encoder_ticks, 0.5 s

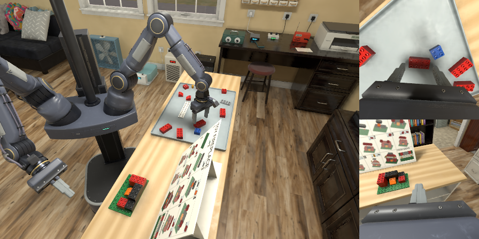R joints -19 41 -20 108 -66 -32 32, 578 -45 127, 61 59 -53, 69 -72 0, 0. L joints 52 19 -7 102 -12 42 -31, 267 555 57, 0 0 -100, 33 -94 0, 73. Torso joints 531. Base. Camera 1012 210 765, -72 22 -66, 29 96 0
1831,2519,1819,3282,1302,1685,2408,0,2638,2269,1973,3206,1910,2531,1698,73,531,0,0,2048

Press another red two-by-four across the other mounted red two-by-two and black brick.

1831,2519,1819,3282,1302,1685,2408,1,2640,2284,1972,3208,1910,2514,1699,73,531,0,0,2048
